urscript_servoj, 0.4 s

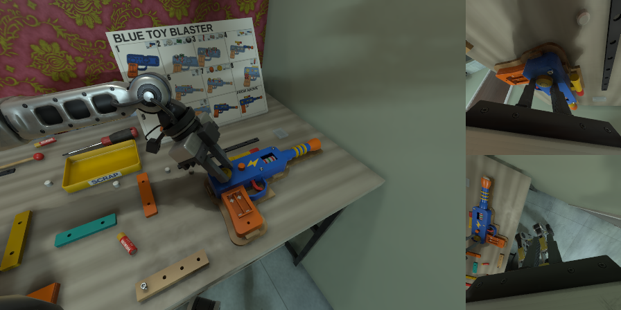R joints -6 132 34 111 -42 94 -126, 321 -269 287, 0 0 -100, -26 -97 0, 15. L joints 73 55 -76 118 -80 64 -33, 382 92 60, -1 -58 -82, 100 -1 0, 30. Torso joints 305. Base. Head 12 45. Camera 119 17 381, 69 15 -71, 21 -98 0
servoj([-0.1098, 2.3006, 0.5987, 1.9413, -0.7410, 1.6367, -2.2071]) # right
rq_move(219) # right
servoj([1.2792, 0.9624, -1.3259, 2.0621, -1.3965, 1.1193, -0.5714]) # left
rq_move(185) # left
set_torso([0.305])
set_base([0.000, 0.000, 0.0000])
set_head([0.2112, 0.7853])

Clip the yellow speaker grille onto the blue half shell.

servoj([-0.1102, 2.3015, 0.5990, 1.9400, -0.7406, 1.6371, -2.2076]) # right
servoj([1.2870, 0.9582, -1.3240, 2.0594, -1.3992, 1.1283, -0.5638]) # left
rq_move(205) # left
set_base([0.000, 0.000, 0.0003])
